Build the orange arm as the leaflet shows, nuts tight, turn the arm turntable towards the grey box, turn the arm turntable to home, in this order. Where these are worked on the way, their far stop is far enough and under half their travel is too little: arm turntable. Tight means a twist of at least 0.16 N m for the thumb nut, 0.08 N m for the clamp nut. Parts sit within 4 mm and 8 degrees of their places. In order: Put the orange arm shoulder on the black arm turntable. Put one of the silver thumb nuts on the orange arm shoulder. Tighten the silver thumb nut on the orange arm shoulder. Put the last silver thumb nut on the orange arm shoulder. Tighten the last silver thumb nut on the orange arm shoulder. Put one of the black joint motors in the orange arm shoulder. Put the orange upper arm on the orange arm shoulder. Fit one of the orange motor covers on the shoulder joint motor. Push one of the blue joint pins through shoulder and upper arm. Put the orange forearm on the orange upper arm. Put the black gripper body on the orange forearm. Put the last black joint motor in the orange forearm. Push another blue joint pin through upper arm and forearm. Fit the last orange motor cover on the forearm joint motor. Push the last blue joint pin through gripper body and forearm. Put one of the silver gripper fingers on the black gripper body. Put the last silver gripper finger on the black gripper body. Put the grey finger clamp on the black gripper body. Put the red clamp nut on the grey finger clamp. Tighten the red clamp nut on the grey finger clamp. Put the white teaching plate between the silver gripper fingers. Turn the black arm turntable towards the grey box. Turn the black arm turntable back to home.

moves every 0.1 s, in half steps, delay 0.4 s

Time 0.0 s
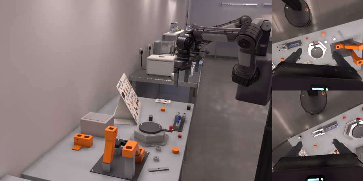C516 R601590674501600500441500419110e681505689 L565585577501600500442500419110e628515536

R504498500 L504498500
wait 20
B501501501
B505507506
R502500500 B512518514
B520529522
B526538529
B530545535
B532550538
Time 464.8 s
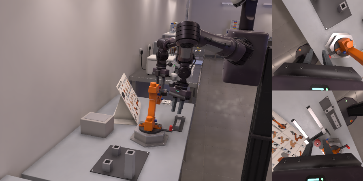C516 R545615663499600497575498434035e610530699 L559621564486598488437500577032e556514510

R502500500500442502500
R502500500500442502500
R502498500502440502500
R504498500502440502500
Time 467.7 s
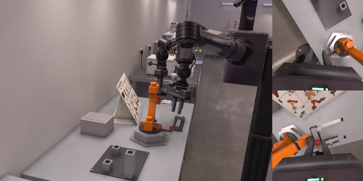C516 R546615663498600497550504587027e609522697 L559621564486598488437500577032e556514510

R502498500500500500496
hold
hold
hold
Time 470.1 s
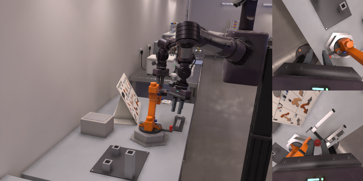C516 R546615663498600496584504554022e610525699 L559621564486598488437500577032e556514510

R502498500500566498500
R502500500500494500500
R502500498500468502506
R504498498500488500500
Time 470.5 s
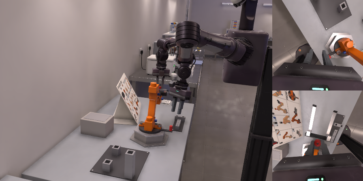C516 R545615662499600497600501498022e610529699 L559621564486598488436500577032e556514510

hold
hold
R504498500500500500514
R502498500500500500513
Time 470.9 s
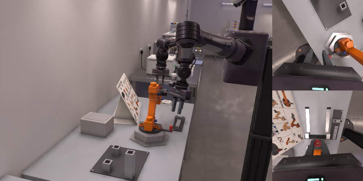C516 R545615663499600497599501486023e610530699 L559621564486598488437500577032e556514510

hold
hold
hold
hold
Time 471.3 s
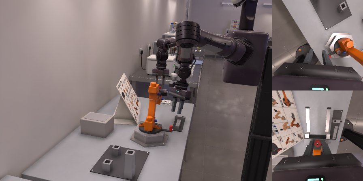C516 R545615663499600497599500486036e610530699 L559621564486598488437500577032e556514510

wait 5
R504500500500490500500
R504500500500466502500
R502498500500448504500
R502498500502442502500
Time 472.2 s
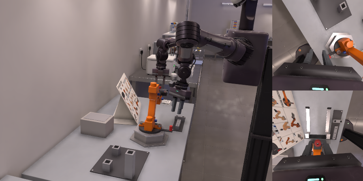C516 R545615663499600497599500486035e610530699 L559621564486598488437500577032e556514510

R504498498502440502500
R502498498500440502500
R502498500500442502500
R502498500502442504500
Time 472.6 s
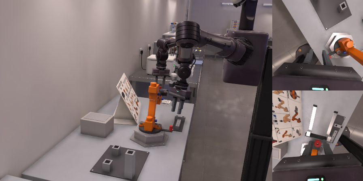C516 R545615663499600497599502515035e610529699 L559621564486598488437500577032e556514510

R504498500502440504500
R504498500500450502500
R504498500500474500500
R502498500
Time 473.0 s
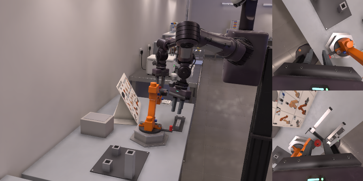C516 R546615662499600497582503558035e609527698 L559621564486598488437500577032e556514510

hold
hold
hold
hold
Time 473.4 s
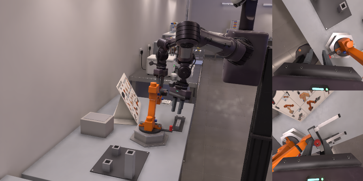C516 R546615663499600497561503579035e609526698 L559621564486598488437500577032e556514510

hold
R502500500500500502496
hold
R502498500500500500500
R504498500500500500496
hold
R502498498500500500496
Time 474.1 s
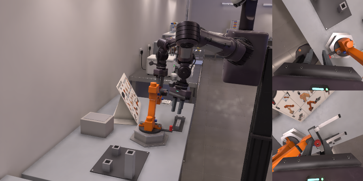C516 R546615663498600497561504579035e610526698 L559621564486598488437500577032e556514510

hold
R502498500500500500496
hold
R504500500500500500496
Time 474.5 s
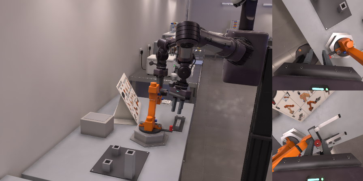C516 R546615663498600497561504579024e610526698 L559621564486598488437500577032e556514510

hold
hold
hold
hold
hold
hold
R502498500
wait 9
R504498500500504500500
R504498500500512500500
R504500500500518500500
R502500500500520500500
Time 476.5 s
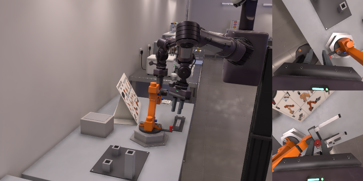C516 R546615663498600497561503579023e609526698 L559621564486598488437500577032e556514510

R502500500500522498500
R502498500500522498500
R504498498500520500500
R502500498500520500506
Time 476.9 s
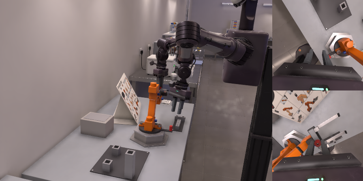C516 R546615663498600497569503572023e610526699 L559621564486598488437500577032e556514510

R502500498498522500500
R504498498500494500500
hold
hold
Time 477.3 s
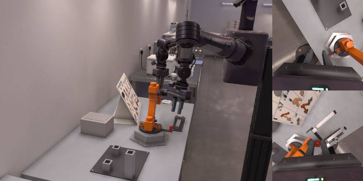C516 R546615663499600497579503561022e610527699 L559621564486598488437500577032e556514510

R502498500
hold
R504498500500500500515
R504498500500500500513
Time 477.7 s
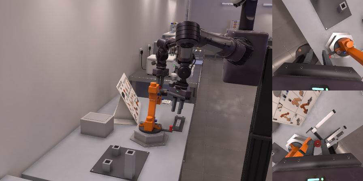C516 R546615663499600497579503561022e610527699 L559621564486598488436500577032e556514510

hold
hold
hold
hold
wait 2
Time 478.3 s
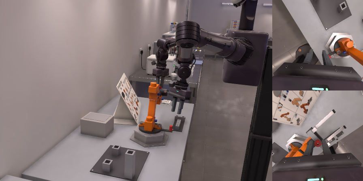C516 R546615663499600497579503561035e610527699 L559621564486598488436500577032e556514510

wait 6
R502486500e498484496
R502472500e498468494
R500458504502498502500e501458492
R493456512504496504494e501454488
R476470526509488509500e497456484
R461488541515482515488e493468483
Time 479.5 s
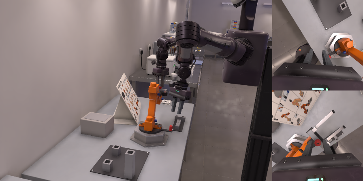C516 R546613663499600497579503561035e610526698 L559621564486598488437500577032e556514510

R454498549517478517500e493484489
R452500553519478517482e494496494
R450502552519478519500e494502494
R450504552519476519495e496504496
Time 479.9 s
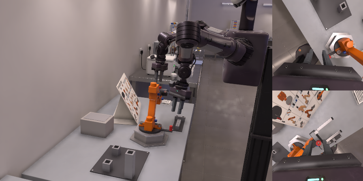C516 R541606667493600503575503567035e610516697 L559621564486598488436500577032e556514510

R452506551519478519500
R452510549519478519500
R452518551514480521500e501532512
R450522552510482523496e505542518
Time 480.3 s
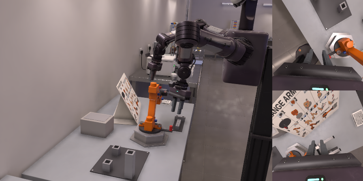C516 R530607679478597514561503579012e610513695 L559621564486598488437500577032e556514510

R450526551508484523500
R452528549508484523500
R454532547508484523500
R454532547508484523494e499552508
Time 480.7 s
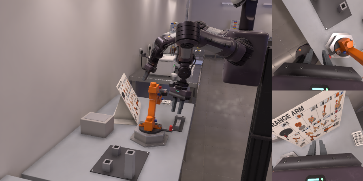C516 R518610690461590520547501588006e610517697 L559621564486598488436500577032e556514510

R454532547508484523500e498558506
R455534545507484521500e496558500
R457532537507488519500e487556487
R460530523505490512500
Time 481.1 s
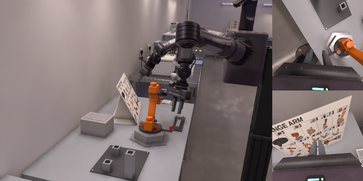C516 R506617701445581520536501593000e611524699 L559621564486598488437500577032e556514510

R465520511
R476514502500498504500
R490506497
hold
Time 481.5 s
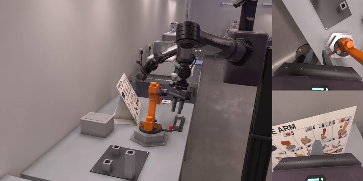C516 R496625710432571518525500597000e610536699 L559621564486598488437500577032e556514510

hold
hold
hold
hold
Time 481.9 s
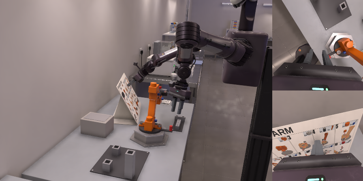C516 R490628711430570516524501597000e606542695 L559621564486598488436500577032e556514510

R502500498
hold
hold
R502498500
R500500500
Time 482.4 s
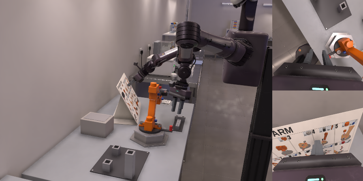C516 R491628711430570516524501597000e606542695 L559621564486598488437500577032e556514510

R500500498
R500498500
R500498500
R500500500
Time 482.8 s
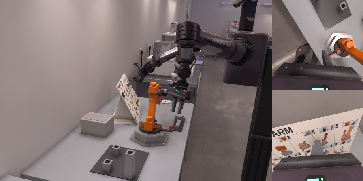C516 R490628712430570516524501597000e606542694 L559621564486598488437500577032e556514510

R500500500
R500498500
R500500498
R500500498
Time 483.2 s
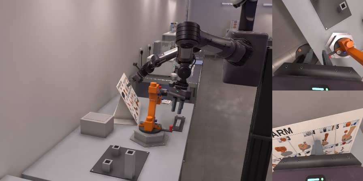C516 R489628711430570516524501597000e605543694 L559621564486598488437500577032e556514510

R500500498
R504498498
hold
hold
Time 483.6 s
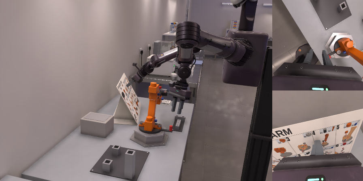C516 R489629712430570516524501597000e604544692 L559621564486598488437500577032e556514510

hold
hold
hold
hold
